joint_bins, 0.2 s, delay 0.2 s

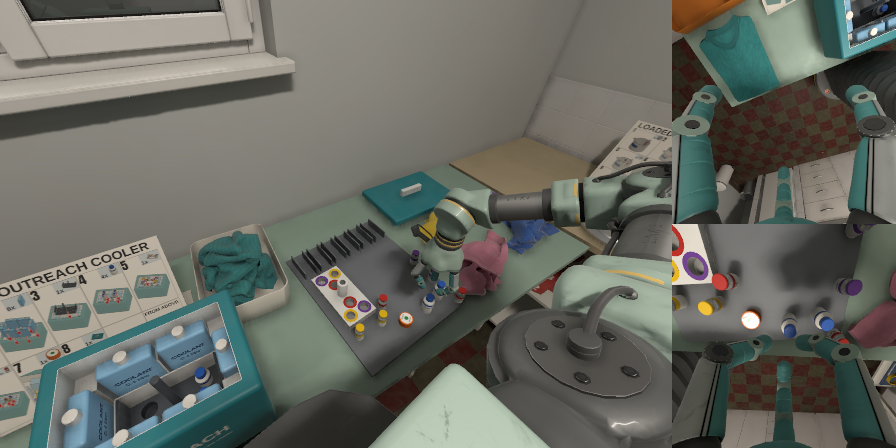R joints 70 92 -99 111 -121 73 -55, 292 -525 132, 0 0 -100, -57 -82 0, 32, tips 0 -24 147, 20 12 147, -21 12 147. L joints -14 133 16 85 -85 111 -119, 411 464 542, 0 0 -100, 0 -100 0, 142, tips 0 82 147, 71 -41 147, -71 -41 147. Torso joints 488. Base. Head -38 41. Camera 90 -53 732, 59 -46 -66, -62 -79 0

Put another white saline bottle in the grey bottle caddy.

126 127 127 126 128 124 129 57 128 128 128 128 128 128 128 128 128 128 128 128 128 128 128 128 255 128 128 128 128 128 128 128 128 128 128 128 128 128 128 128
